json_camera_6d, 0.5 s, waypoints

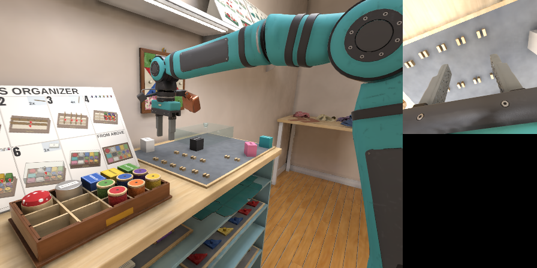R -128 3 759, -5 97 22, -71 -19 68, 60. Camera 1136, 4 -97 -22
{"arm": {"position": [-0.128, 0.003, 0.759], "rotation": [-0.703, 0.126, -0.700, -0.709, -0.187, 0.680], "gripper": 0.060}}

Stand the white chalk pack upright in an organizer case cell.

{"arm": {"position": [-0.210, -0.011, 0.848], "rotation": [-0.750, 0.119, -0.651, -0.661, -0.197, 0.724], "gripper": 0.060}}
